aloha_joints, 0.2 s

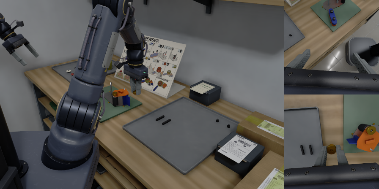R joints -2 15 -22 107 -17 54 -144, 396 -354 130, -1 0 -100, 71 70 -1, 23. L joints 17 34 22 73 3 76 -91, 538 172 225, -2 -57 -82, -100 4 0, 110. Torso joints 480. Base. Camera -522 -411 607, 88 3 -47, 3 -100 0
[0.303, 0.591, 0.388, 1.280, 0.050, 1.319, -1.590, 1.00, -0.042, 0.261, -0.391, 1.865, -0.292, 0.942, -2.518, 0.21, 0.480, 0.000, 0.000, 0.000]

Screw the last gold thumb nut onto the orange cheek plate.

[0.303, 0.591, 0.388, 1.280, 0.051, 1.319, -1.591, 1.00, -0.043, 0.320, -0.340, 1.801, -0.286, 0.955, -2.626, 0.11, 0.480, 0.000, 0.000, 0.000]
